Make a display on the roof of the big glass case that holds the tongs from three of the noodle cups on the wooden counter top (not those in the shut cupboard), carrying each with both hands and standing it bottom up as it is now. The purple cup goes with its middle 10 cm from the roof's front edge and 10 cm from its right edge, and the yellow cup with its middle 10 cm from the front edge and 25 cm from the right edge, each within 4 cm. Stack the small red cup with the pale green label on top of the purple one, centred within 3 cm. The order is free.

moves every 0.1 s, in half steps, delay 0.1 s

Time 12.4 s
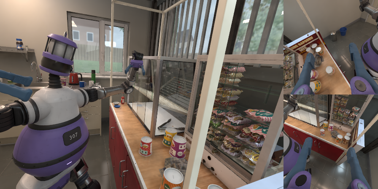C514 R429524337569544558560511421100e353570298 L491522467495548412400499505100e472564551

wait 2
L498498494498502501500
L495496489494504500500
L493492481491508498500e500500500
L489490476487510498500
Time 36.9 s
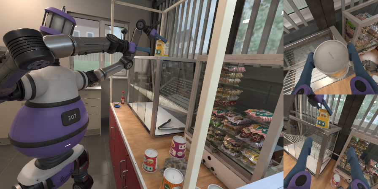C514 R500486459568503573573500432100e420500353 L542465528586550513516499401091e467508546

L507504567504472501500
L505504567502474501500
L503504570502474501500
L501504570502472501500
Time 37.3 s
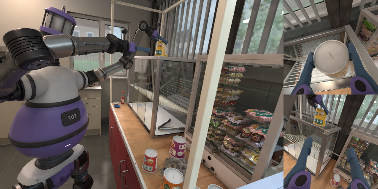C514 R500486459568503573573500431100e420500353 L543465542581550530536499407091e467508547

L499504569502472501500e491494507
L496504566502474501500
L494504566502482501500
L495504562502490501500
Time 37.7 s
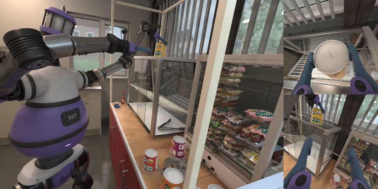C514 R500486459568503573573500432100e420500353 L543465557573550546554499416091e465507548

L495504554
L494504545
L497504534
L498506523
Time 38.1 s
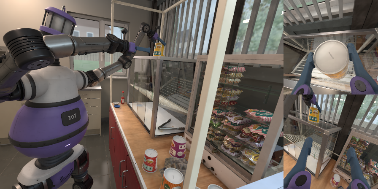C514 R500486459568503573573500432100e420500353 L541465569572550549557499418091e463508550

L498504515
L500504508
hold
hold
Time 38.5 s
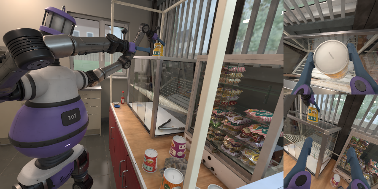C514 R500486459568503573573500432100e420500353 L540465572572550549557498418091e463508551

hold
hold
R502500501
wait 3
L501502502500500500500
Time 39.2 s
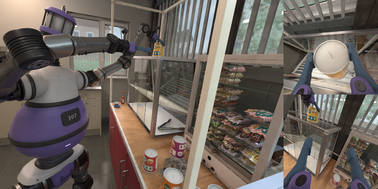C514 R500486459568503573573500431100e420500353 L540465572572550549557498418091e463508551

hold
hold
L502500499
L502500499502500501514
